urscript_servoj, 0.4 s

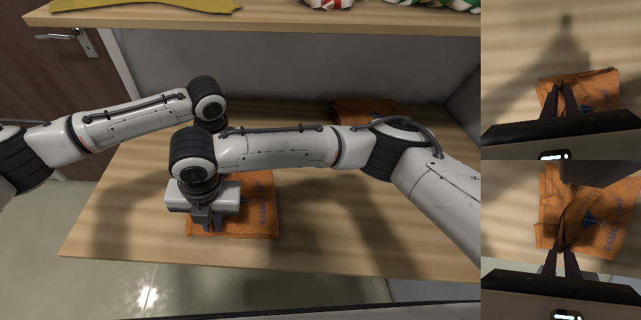R joints 71 5 -87 103 72 -95 102, 328 52 819, 0 0 -100, -10 -100 0, 16. L joints 72 17 -81 89 69 -91 -115, 481 37 819, 9 -1 -100, -10 -100 0, 15. Torso joints 331. Base. Head -3 52. Camera 145 -4 1293, 62 -3 -78, -5 -100 0
servoj([1.2359, 0.0861, -1.5142, 1.7988, 1.2499, -1.6659, 1.7825]) # right
rq_move(223) # right
servoj([1.2641, 0.3038, -1.4185, 1.5590, 1.1966, -1.5848, -2.0154]) # left
rq_move(226) # left
set_torso([0.331])
set_base([0.000, 0.000, 0.0000])
set_head([-0.0518, 0.9007])

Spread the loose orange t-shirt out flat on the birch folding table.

servoj([1.2322, 0.0417, -1.5185, 1.7494, 1.2426, -1.6607, 1.7777]) # right
servoj([1.2572, 0.3439, -1.4165, 1.5799, 1.1960, -1.5774, -2.0337]) # left
rq_move(218) # left
set_base([0.000, 0.000, 0.0004])
